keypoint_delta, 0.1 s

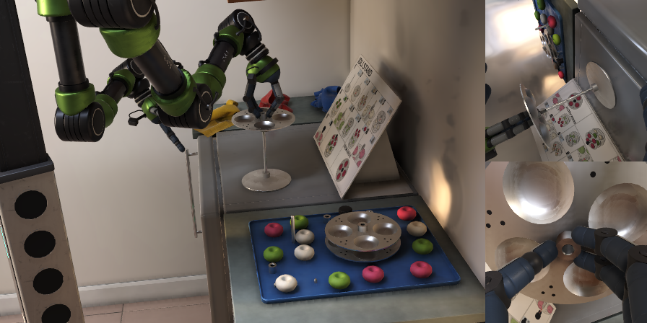R 15 644 1682, -4 100 -1, -94 -3 33, 11, tips 0 -15 145, 12 13 146, -12 13 146. L -240 718 1757, 57 35 -74, 9 87 48, 126, tips 0 75 145, 12 -74 147, -12 -74 147. Base. Camera 1704, -3 42 91, 100 7 0

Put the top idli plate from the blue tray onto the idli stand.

R496500500495499506515500499t500507497i500492497m500496498 L500500500500500500500500499 B500500500
